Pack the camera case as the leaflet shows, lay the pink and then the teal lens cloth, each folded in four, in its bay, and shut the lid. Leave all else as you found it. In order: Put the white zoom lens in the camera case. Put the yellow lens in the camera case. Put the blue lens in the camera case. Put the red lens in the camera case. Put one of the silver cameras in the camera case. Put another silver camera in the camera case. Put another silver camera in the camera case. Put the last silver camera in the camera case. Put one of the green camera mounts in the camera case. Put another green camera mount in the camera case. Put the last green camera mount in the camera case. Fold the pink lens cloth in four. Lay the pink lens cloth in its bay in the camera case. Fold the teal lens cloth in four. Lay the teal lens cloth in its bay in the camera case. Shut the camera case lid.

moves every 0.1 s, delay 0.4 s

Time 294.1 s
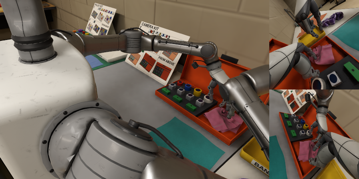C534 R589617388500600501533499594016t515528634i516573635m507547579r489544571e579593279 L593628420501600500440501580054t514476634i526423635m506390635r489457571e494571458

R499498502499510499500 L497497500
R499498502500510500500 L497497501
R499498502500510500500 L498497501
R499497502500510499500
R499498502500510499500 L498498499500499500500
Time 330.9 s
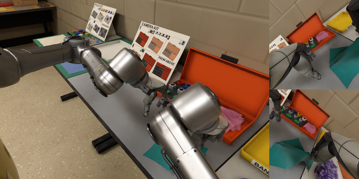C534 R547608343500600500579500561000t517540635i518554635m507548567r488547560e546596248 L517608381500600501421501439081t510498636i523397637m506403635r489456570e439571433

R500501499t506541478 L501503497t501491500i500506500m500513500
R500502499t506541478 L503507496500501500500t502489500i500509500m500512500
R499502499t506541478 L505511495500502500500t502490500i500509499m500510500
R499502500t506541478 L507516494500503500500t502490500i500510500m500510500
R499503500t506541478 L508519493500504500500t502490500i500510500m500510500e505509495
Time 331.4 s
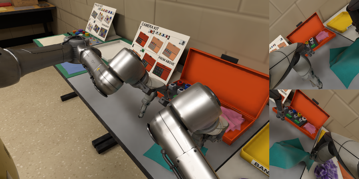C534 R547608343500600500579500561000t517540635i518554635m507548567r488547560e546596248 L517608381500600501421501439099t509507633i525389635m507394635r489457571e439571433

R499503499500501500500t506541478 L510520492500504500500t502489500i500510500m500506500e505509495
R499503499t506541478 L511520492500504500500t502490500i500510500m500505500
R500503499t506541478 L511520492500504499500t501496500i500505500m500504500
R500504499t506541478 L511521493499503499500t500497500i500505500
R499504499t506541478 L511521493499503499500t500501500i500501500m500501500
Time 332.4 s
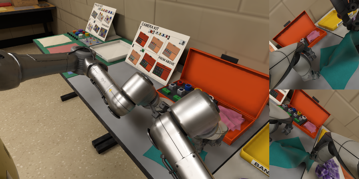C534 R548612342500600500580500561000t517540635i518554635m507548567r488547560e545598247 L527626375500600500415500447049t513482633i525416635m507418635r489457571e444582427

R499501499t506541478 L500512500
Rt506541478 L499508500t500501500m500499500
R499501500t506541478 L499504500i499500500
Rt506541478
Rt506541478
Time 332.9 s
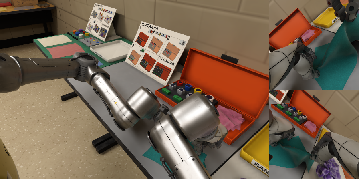C534 R548614342500600500580500561000t517540635i518554635m507548567r488547560e545599246 L531638372500600501413500451044t514479634i526419635m507419635r489457572e445587424

Rt506541478
Rt506541478
Rt506541478 L499501500
Rt506541478 L499503500
Rt506541478 L499504500
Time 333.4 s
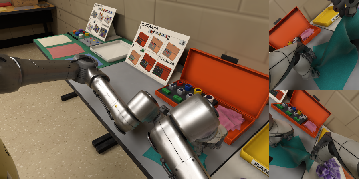C534 R548615342500600500580500560000t517540635i518554635m507548567r488547560e545599246 L531640373500600501413500451045t514480634i525418635m507418635r489457572e445589424

Rt506541478 L499504500
Rt506541478 L499503499
Rt506541478 L499503499
Rt506541478
Rt506541478 Li501500500
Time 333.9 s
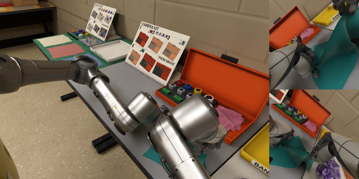C534 R548615342500600500580500561000t517540635i518554635m507548567r488547560e545599246 L531641373500600501413500451045t514480634i525418635m507418635r489457572e444590424

Rt506541478
Rt506541478
Rt506541478
Rt506541478
Rt506541478
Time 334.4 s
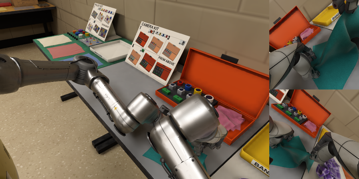C534 R548615342500600500580500561000t517540635i518554635m507548567r488547560e544599246 L531642373500600501413501451045t514480634i526419635m507419635r489457572e444590424

Rt506541478 Li500499501
Rt506541478
Rt506541478 Lt500500499m501499501
Rt506541478
Rt506541478
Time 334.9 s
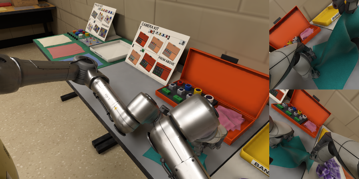C534 R548615342500600500580500561000t517540635i518554635m507548567r488547560e544599246 L531642373500600501413501451045t514480634i526419635m507419635r489457572e444590424

Rt506541478 Lt500500501i500498500
Rt506541478 Lt500500501
Rt506541478 Lm500498501
Rt506541478
Rt506541478 Lm499498501
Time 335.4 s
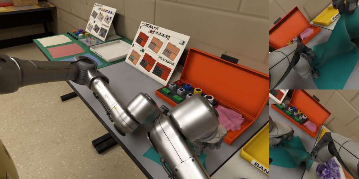C534 R548615342500600500580500561000t517540635i518554635m507548567r488547560e545599246 L531642373501600501413501451045t514480633i526419636m507419635r489457572e444590424

Rt506541478 Li500499500
Rt506541478
Rt506541478
Rt506541478
Rt506541478
Rt506541478 Lm500498501
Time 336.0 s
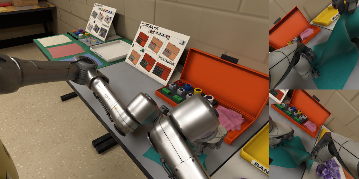C534 R548615342500600500580500561000t517539635i518554635m507548567r488547560e545599246 L531642372501600501413501451045t514480634i525418636m507418635r489457572e444590424

Rt506541478
Rt506541478
Rt506541478
Rt506541478 Lt500501499i500500499
Rt506541478
Rt506541478
Rt506541478 L498503500
Rt506541478 Lt500498500m500501500r500500499
Rt506541478 Lt500492499i500503500m500504499r500500498
Rt506541478 Lt501486499i500506500m500507499r500500497
Rt506541478 Lt501487498m500506499r500500497
Rt506541478 Lt500494500r500500497
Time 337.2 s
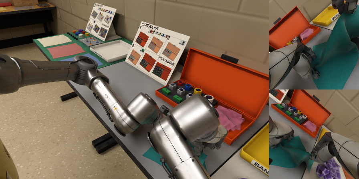C534 R548615342500600500580500561000t517539635i518554635m507548567r488547560e545599246 L531642372501600501413501451046t513481633i525418635m507418635r489457572e444590424

Rt506541478 Lt499500500i500503500m500502500r500500497
Rt506541478 Lt499503501m500501501r500500497
Rt506541478 Lt500492498i499507499m500505499r500499497
Rt506541478 Lt502478493i498513498m500512497
Rt506541478 Lt503467486i498518495m499517493r500499498
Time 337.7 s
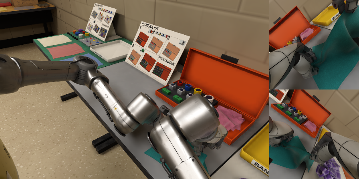C534 R548615342500600500580500561000t517539635i518554635m507548567r488547560e545599246 L531642373501600501413501451027t516468632i526423635m507426634r489456567e444590424

Rt506541478 Lt502474489i499515496m499515495r500499498
Rt506541478 L499501500t501482492i499512496m499511496r500499498
Rt506541478 Lt501482491i499513496m500511496r500499498
Rt506541478 L499502500t501480490i498515495m500513494
Rt506541478 Lt501480490m500514494r500499499
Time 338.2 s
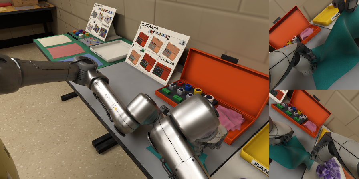C534 R548615342500600500580500561000t517539635i518554635m507548567r488547560e545599246 L531642373500600501413501451000t519451627i524435632m506437631r489455563e444591424

Rt506541478 Lt501479490i498516495m500515494
Rt506542478 Lt502478489i498517494
Rt506541478 Lt502477489i498517494m499515493
Rt506541478 L499502499t502476487i498518493m498516492
Rt506542478 Lt502476487
Rt506542478 Lt502476487m500516492
Rt506542478 Lt502476487i497518493
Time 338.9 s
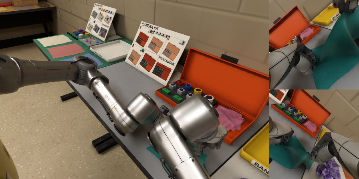C534 R548615342500600500580500561000t517539635i518554635m507548567r488547560e545599246 L531642373501600501413501451000t519451629i524436634m507438634r489453561e444590424

Rt506542478 Lt502475487
Rt506542478 L499502500t502475487i497519493
Rt506542478 L499502500t502475487
Rt506542478 L499502500t502475487
Rt506542478 Lt502475486i497520492m503512493
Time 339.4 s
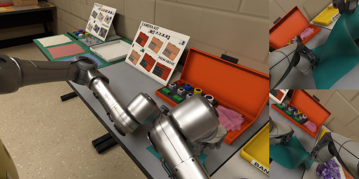C534 R548615342500600500580500561000t517539635i518554635m507548567r488547560e545599246 L531642373501600501413501451000t519450629i525436634m503443632r489453561e444590424

Rt506542478 L499502500t502475486
Rt506542478 Lt502475486i497521492m501514493
Rt506542478 L499501500t502475486
Rt506542478 Lt502475486
Rt506542478 L499502499t503474486
Rt506542478 Lt503474486
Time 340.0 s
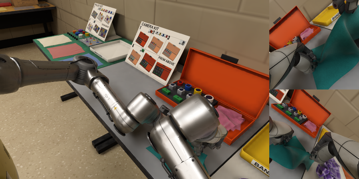C534 R548615342500600500580500561000t517539635i518553635m507548567r488547560e545599246 L531642373500600501413501451000t519449630i526435635m507443633r489453561e444590424

Rt506542478 Lt503474486
Rt506542478 Lt503474485i495521491
Rt506542478 Lt503474485
Rt506542478 Lt503474485
Rt506542478 Lt503474485
Rt506542478 L499501500t503474485
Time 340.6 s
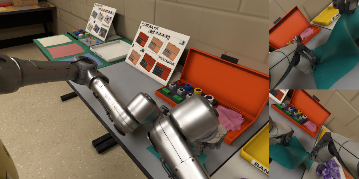C534 R548614342500600500580500561000t517539635i518553635m507548567r488547560e545599246 L531642373500600501413501451000t519449630i527436635m502446632r489453561e444590424

Rt506542478 L498498501t503474485
Rt506542478 L498495502t503474485
R499498500t506542478 L497491502500499500500t503474485
R499497499t506542478 L496489502t503474485
R499497499t506542478 L495488503500498500500t503474485
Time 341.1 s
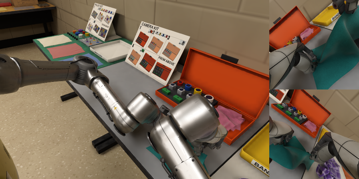C534 R548615342500600500580500561000t517539635i518553635m507548567r488547560e545599246 L531642373500600501413500451000t519449630i526436636m502446632r489453561e444590424

R499498500501500499500t506542478 L495487503500498501500t503474485
R499498500t506542478 L496487503500498501500t503474485
R498498500t506542478 L496486504t503474485
R498497500t506542478 L495484504500498500500t503474485
R498496500t506542478 L493483505501498500500t503474485
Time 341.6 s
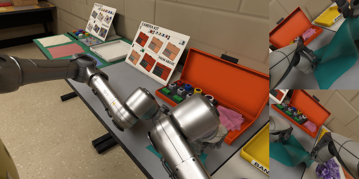C534 R548614342500600500580500561000t517539635i518553635m507548567r488547560e545599246 L529637374500600500414500449000t519449630i526436636m502446632r489453561e443588425

R499496500t506542478 L492482505501498500500t503474485e498488505
R499496500t506542478 L492482504500498500500t503474485e498487505
R498496500t506542478 L492481503500498500500t503474485
R498496500t506542478 L492481503500498501500t503474485
R499495500t506542478 L492481503500498501500t503474485
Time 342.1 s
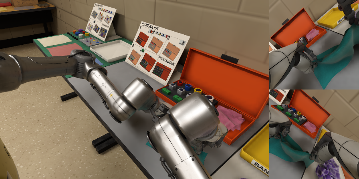C534 R548613342501600501580499561000t517539635i518553635m507548567r488547560e545599246 L527629376500600501415500447000t519449630i526436636m502446632r489453561e443585427

R499495500t506542478 L493482503500497500500t503474485
R499495500t506542478 L494484502t503474485
R499495500t506542478 L494485501500498500500t503474485
R499495500t506542478 L494486501500498501500t503474485
R498496500t506542478 L495486501t503474485
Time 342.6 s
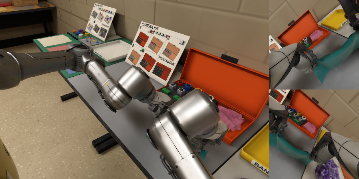C534 R548611342501600501580499561000t517539635i518553635m507548567r488547560e545598247 L523620378499600501418500443000t519449630i526436636m502446632r489453561e441579430

R498497501t506542478 L496487501500498500500t503474485
R499497501t506542478 L496489500t503474485
R499497500t506542478 L496490500t503474485
R499497500t506542478 L497491500501499500500t503474485
Rt506542478 Lt503474485
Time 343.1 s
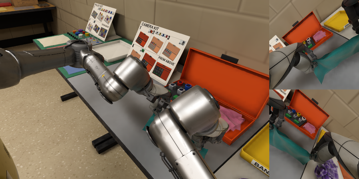C534 R547609343501600501580499561000t517539635i518553635m507548567r488547560e546597248 L520612379499600500420500440000t519449630i526436636m502446632r489453561e441574431

Rt506542478 L499498500t503474485
Rt506542478 Lt503474485
Rt506542478 Lt503474485
Rt506542478 Lt503474485
Rt506542478 Lt503474485
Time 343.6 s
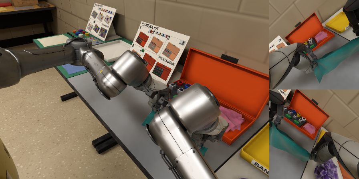C534 R547608343501600501580499561000t517539635i518553635m507548567r488547560e546596248 L519609379500600501421500439000t519449630i526436636m502446632r489453561e441573431

Rt506542478 Lt503474485
Rt506542478 Lt503474485
Rt506542478 Lt503474485
Rt506542478 Lt503474485
Rt506542478 Lt503474485
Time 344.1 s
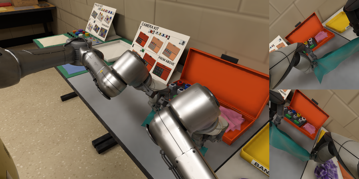C534 R547608343501600501580499561000t517539635i518553635m507548567r488547560e546596248 L519609380499600501421500439000t519449630i526436636m502446632r489453561e441573431

Rt506542478 Lt503474485
Rt506542478 Lt503474485
Rt506542478 Lt503474485
Rt506542478 Lt503474485
Rt506542478 Lt503474485
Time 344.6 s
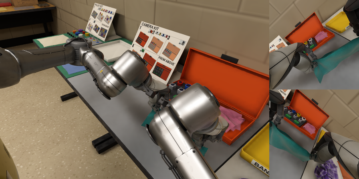C534 R547608343501600501580499561000t517539635i518553635m507548567r488547560e546596248 L519609380499600501421500439000t519449630i526436636m502446632r489453561e441573431

Rt506542478 Lt503474485
Rt506542478 Lt503474485
Rt506542478 Lt503474485
Rt506542478 Lt503474485
Rt506542478 Lt503474485
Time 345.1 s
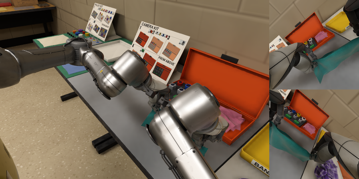C534 R547608343501600501580499561000t517539635i518553635m507548567r488547560e546596248 L519609380499600501421500439000t519449630i526436636m502446632r489453561e441573431

Rt506542478 Lt503474485
Rt506542478 Lt503474485
Rt506542478 Lt503474485
Rt506542478 Lt503474485
Rt506542478 Lt503474485
Rt506542478 Lt503474485
Rt506542478 Lt503474485
Rt506542478 Lt503474485
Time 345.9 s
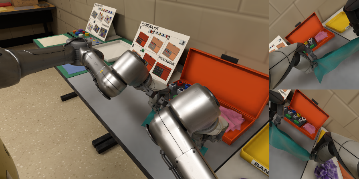C534 R547608343501600501580499561000t517539635i518553635m507548567r488547560e546596248 L519609380499600501421500439000t519449630i526436636m502446632r489453561e441573431

Rt506542478 Lt503474485
Rt506542478 Lt503474485
Rt506542478 Lt503474485
Rt506542478 Lt503474485
Rt506542478 Lt503474485
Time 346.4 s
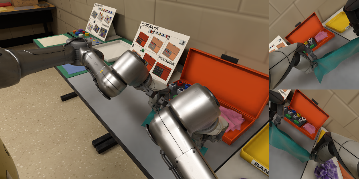C534 R547608343501600501580499561000t517539635i518553635m507548567r488547560e546596248 L519609380499600501421500439000t519449630i526436636m502446632r489453561e441573431

Rt506542478 Lt503474485
Rt506542478 L499500499t503474485
R499502500t506542478 L499504499t503474485e499500501
R500505500t506542478 L500508500t503474485
R500508500t506542478 L501511501t503474485
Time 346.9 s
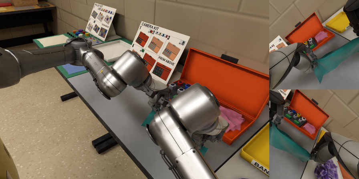C534 R547608343501600501580499561000t517539635i518553635m507548567r488547560e546596248 L519609380499600501421500439000t519449630i526436636m502446632r489453561e441573431

R500508500500499501500t506542478 L501513501499500500500t503474485
R501509501t506542478 L500514500t503474485
R502509501500500500500t506542478 L500514501t503474485
R502510502t506542478 L502514502500499499500t503474485
R504510504t506542478 L504513504t503474485
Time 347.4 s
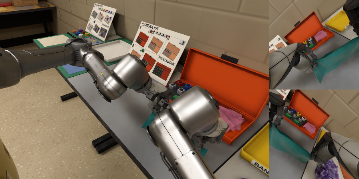C534 R548611343501600501580499561000t517539635i518553635m507548567r488547560e545598248 L520613380499600501421500439000t519449630i526436636m502446632r489453561e441575431

R508509507t506542478 L507510506t503474485
R512507509t506542478 L510507508t503474485
R514507510t506542478 L512506509t503474485
R514508510t506542478 L513506510t503474485
R515510511t506542478 L514508511t503474485
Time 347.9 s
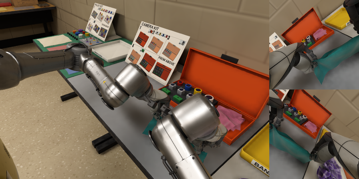C534 R549616344500600500579500561000t517539635i518553635m507548567r488547560e544600247 L521620381500600500421500438000t519449630i526436636m502446632r489453561e440579431

R516512512t506542478 L515511512t503474485e503501498
R517513513t506542478 L516512513t503474485
R517514513t506542478 L517511514t503474485
R516514513t506542478e500500509 L516511513t503474485
R515514513t506542478 L514511512t503474485
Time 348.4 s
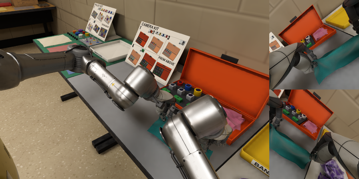C534 R557621350500600500579500561000t517539635i518553635m507548567r488547560e544601250 L528624386499600500421500438000t519449630i526436636m502446632r489453561e440580430

R514513512t506542478 L512510510t503474485
R513513511t506542478 L511509509t503474485
R512512510t506542478 L511509508t503474485
R511512509t506542478 L510509507t503474485
R509510507t506542478 L507508505t503474485
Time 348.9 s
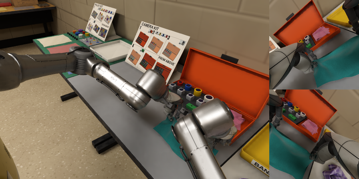C534 R566629357500600500579500561000t517539635i518553635m507548567r488547560e544601254 L537631393499600500421500438000t519449630i526436636m502446632r489453561e442582428

R507508506t506542478 L505507504t503474485
R505506504t506542478 L504505504t503474485
R504505504t506542478 L503505503t503474485
R504504503t506542478 L502504502t503474485
R504503502t506542478 L502504502t503474485
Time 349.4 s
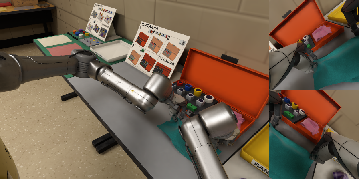C534 R572636362500600500579500561000t517539635i518553635m507548567r488547560e542602259 L543636397500600500421500438000t519449630i526436636m502446632r489453561e444584426

R503503502t506542478 L502503502t503474485
R502503502t506542478 L502502501t503474485
R501502501t506542478 Lt503474485e503497499
Rt506542478 Lt503474485
Rt506542478 L499499500t503474485
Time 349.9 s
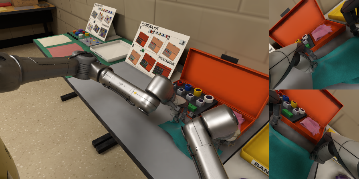C534 R575639364500600500579500561000t517539635i518553635m507548567r488547560e542603261 L545639399500600500421500438000t519449630i526436636m502446632r489453561e444585426

Rt506542478 Lt503474485
Rt506542478 Lt503474485
Rt506542478 Lt503474485
Rt506542478 Lt503474485
Rt506542478 Lt503474485
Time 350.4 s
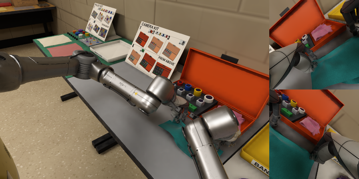C534 R576640365500600500579500561000t517539635i518553635m507548567r488547560e541603261 L545640400500600500421500438000t519449630i526436636m502446632r489453561e445585425

Rt506542478 Lt503474485
Rt506542478 Lt503474485
Rt506542478 Lt503474485
Rt506542478 Lt503474485
Rt506542478 Lt503474485
Rt506542478 Lt503474485
Rt506542478 Lt503474485
Rt506542478 Lt503474485
Rt506542478 Lt503474485
Rt506542478 Lt503474485
Rt506542478 Lt503474485
Rt506542478 Lt503474485
Rt506542478 Lt503474485
Rt506542478 Lt503474485
Rt506542478 Lt503474485
Rt506542478 Lt503474485
Rt506542478 Lt503474485
Rt506542478 Lt503474485
Rt506542478 Lt503474485
Rt506542478 Lt503474485
Rt506542478 Lt503474485
Rt506542478 Lt503474485
Rt506542478 Lt503474485
Rt506542478 Lt503474485
Rt506542478 Lt503474485
Rt506542478 Lt503474485
Rt506542478 Lt503474485
Rt506542478 Lt503474485
Rt506542478 Lt503474485
Rt506542478 Lt503474485
Rt506542478 Lt503474485
Rt506542478 Lt503474485
Rt506542478 Lt503474485
Rt506542478 Lt503474485
Rt506542478 Lt503474485
Rt506542478 Lt503474485
Rt506542478 Lt503474485
Rt506542478 Lt503474485
Rt506542478 Lt503474485
Rt506542478 Lt503474485
Rt506542478 Lt503474485
Rt506542478 Lt503474485
Rt506542478 Lt503474485
Rt506542478 Lt503474485
Rt506542478 Lt503474485
Rt506542478 Lt503474485
Rt506542478 Lt503474485
Rt506542478 Lt503474485
Rt506542478 Lt503474485
Rt506542478 Lt503474485
Rt506542478 Lt503474485
Rt506542478 Lt503474485
Rt506542478 Lt503474485
Rt506542478 Lt503474485
Rt506542478 Lt503474485
Rt506542478 Lt503474485
Rt506542478 Lt503474485
Rt506542478 Lt503474485
Rt506542478 Lt503474485
R499498499t506542478 L499498499499500501500t503474485
R497497498t506542478 L498495499498500503500t503474485
R496495497t506542478 L497492498497500504500t503474485
R495493496t506542478 L496490497496500505500t503474485
R495492496t506542478 L496489496495500507500t503474485
R495492496t506542478 L495487496494500508500t503474485
R494492495t506542478 L495486496494500508500t503474485
R493491495t506542478 L494485496494500508500t503474485
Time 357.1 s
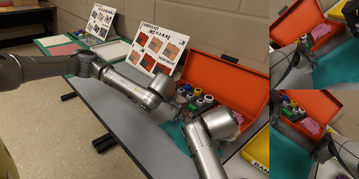C534 R575639364500600500579500561000t517539635i518553635m507548567r488547560e542603261 L545638399496600497421495438000t519449630i526436636m502446632r489453561e445583426

R492491495t506542478 L494484495493501509500t503474485
R492490495t506542478 L494484495493501510500t503474485
R492489495t506542478 L494484494493500510500t503474485
R491487494t506542478 L491484492493500510500t503474485
R489486493t506542478e504494497 L489482491493500509500t503474485
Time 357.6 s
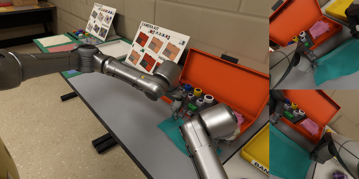C534 R572635362500600501579499561000t517539635i518553635m507548567r488547560e542603258 L541631396480597485424475441000t519449630i526436636m502446632r489453561e449576426

R488486492t506542478 L488482492493500509500t503474485
R488486492t506542478 L489483492493500509500t503474485
R489487493t506542478 L490484493494500509500t503474485i496522491
R489488493t506542478 L491485493494500508500t503474485
R490489492t506542478 L491486494494500508500t503474485
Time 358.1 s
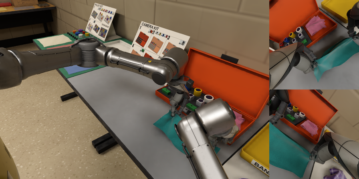C534 R568629359500600501579499561000t517539635i518553635m507548567r488547560e543601256 L537623392466590474429457445000t519449630i526436636m502446632r489453561e451572425

R491490493t506542478 L491487494495500507500t503474485m503511493e506491497
R492492494t506542478 L492488494496500506500t503474485i492521491
R493493496t506542478 L494491496497500504500t503475485m501513492
Rt506542478 L497495498498500502500t502476486
Rt506542478 Lt502476486m499515493
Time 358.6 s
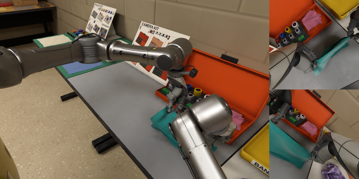C534 R562623355500600501579499561000t517539635i518553635m507548567r488547560e544600253 L531615388452580464437440451000t519448630i530437636m504445633r489453561e454566424

R499499500499500500500t506542478 Lt502476486i492523491
Rt506542478 Lt502476486
Rt506542478 Lt502475485
Rt506542478 Lt503475485i493524490m500515492
Rt506542478 Lt503474485
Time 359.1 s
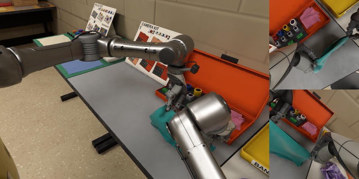C534 R561621354500600500579500561000t517539635i518553635m507548567r488547560e544599253 L530613387449577461440436453000t519447630i529436636m505444633r489453561e454565424

Rt506542478 Lt503474485i495525489
Rt506542478 Lt503474485
Rt506542478 Lt503474485
R500500500t506542478 L499502500t503474485
R501501500t506542478 L500505500t503474485
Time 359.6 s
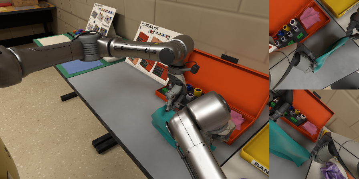C534 R560621354500600500579500561000t517539635i518553635m507548567r488547560e545599253 L530613387449577461440436453000t519447630i522433637m505445633r489453561e454565424

R501502501t506542478 L500508500t503474485
R501502501501500500500t506542478 L500509501t503474485i502528489
R502502501t506542478 L500510502t503474485
R502503500t506542478 L501510502501500500500t503475485
R503504502t506542478 L502511502t503474485
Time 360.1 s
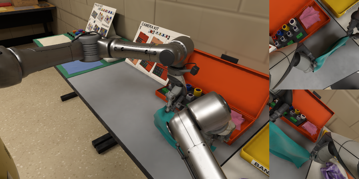C534 R561622354500600500579500561000t517539635i518553635m507548567r488547560e545599253 L530614387449577461440436453000t519447630i519433637m505445633r489453561e454566424

R505505504t506542478 L504511503501500499500t503474484i493524489m500516491
R507506506t506542478 L507511505t503474484
R509507506t506542478 L509510507501500498500t503474484
R510508507t506542478 L511509508t503474485
R511508507t506542478 L511509509502500498500t503474485
